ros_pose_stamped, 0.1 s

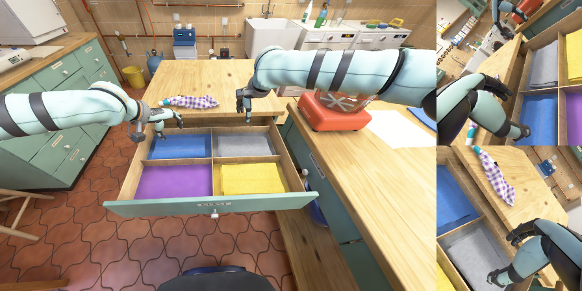R 634 -120 919, -13 -3 -99, 97 21 -14, 58, tips 13 4 105, 18 74 105, 4 74 105. L 579 129 901, 14 -6 -99, -70 70 -14, 54, tips 13 -6 105, 18 -73 106, 3 -73 105. Base. Head -3 34. Camera 220 -4 1245, 64 -4 -76, -5 -100 1
right_pose: {position: {x: 0.6338, y: -0.1203, z: 0.9187}, orientation: {x: -0.627, y: -0.776, z: 0.053, w: 0.042}}
right_gripper: {position: 0.0579}
right_thumb: {thumb_x: 0.0128, thumb_y: 0.0038, thumb_z: 0.1047}
right_index: {index_x: 0.0180, index_y: 0.0741, index_z: 0.1050}
right_middle: {middle_x: 0.0035, middle_y: 0.0743, middle_z: 0.1051}
left_pose: {position: {x: 0.5793, y: 0.1292, z: 0.9008}, orientation: {x: -0.382, y: 0.921, z: -0.055, w: 0.051}}
left_gripper: {position: 0.0545}
left_thumb: {thumb_x: 0.0126, thumb_y: -0.0056, thumb_z: 0.1047}
left_index: {index_x: 0.0179, index_y: -0.0726, index_z: 0.1056}
left_middle: {middle_x: 0.0034, middle_y: -0.0727, middle_z: 0.1053}
base: {forward: 0.0000, left: 0.0000, turn_left: 0.000}
head: {pan: -0.052, tilt: 0.600}

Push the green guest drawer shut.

right_gripper: {position: 0.0583}
right_thumb: {thumb_x: 0.0128, thumb_y: 0.0034, thumb_z: 0.1046}
right_index: {index_x: 0.0180, index_y: 0.0740, index_z: 0.1050}
right_middle: {middle_x: 0.0035, middle_y: 0.0745, middle_z: 0.1051}
left_pose: {position: {x: 0.5650, y: 0.1175, z: 0.8973}, orientation: {x: -0.353, y: 0.932, z: -0.055, w: 0.054}}
left_thumb: {thumb_x: 0.0126, thumb_y: -0.0050, thumb_z: 0.1046}
left_middle: {middle_x: 0.0034, middle_y: -0.0725, middle_z: 0.1053}
base: {forward: -0.0002, left: 0.0000, turn_left: 0.000}
head: {pan: -0.052, tilt: 0.602}
